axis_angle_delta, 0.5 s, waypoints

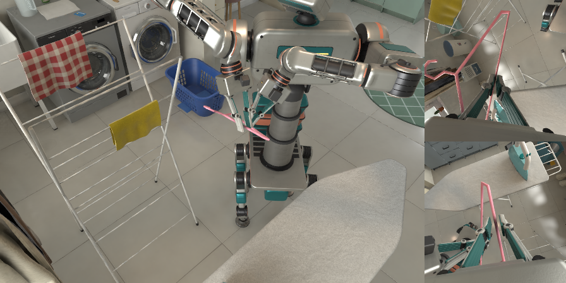R 494 -236 1260, 34 26 -90, 61 -79 0, 23. L 395 -208 1179, 25 -48 -84, 1 87 -49, 7. Camera 1284 -295 2013, -68 -4 -73, -5 100 0

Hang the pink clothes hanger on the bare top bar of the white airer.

right position: 0.4 0.3 -0.9; rotation: 0.69 -0.72 -0.06 0.4; gripper: 0.0
left position: 0.0 -0.1 0.0; gripper: 0.0
